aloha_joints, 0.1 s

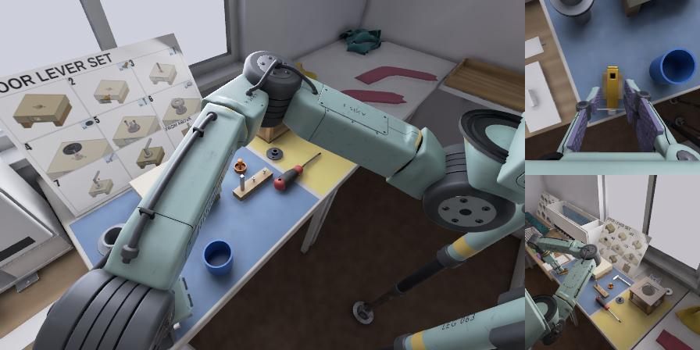R joints -17 104 -89 103 91 -103 -42, 480 436 56, 32 -12 -94, -34 -94 0, 38. Torso joints 568. Base. Camera 302 421 504, 44 -50 -75, -72 -69 4
[-0.296, 1.818, -1.560, 1.797, 1.584, -1.792, -0.731, 0.32, 0.568, 0.000, 0.000, 0.000]

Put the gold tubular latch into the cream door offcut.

[-0.296, 1.804, -1.586, 1.808, 1.565, -1.769, -0.721, 0.32, 0.567, 0.000, 0.000, 0.000]
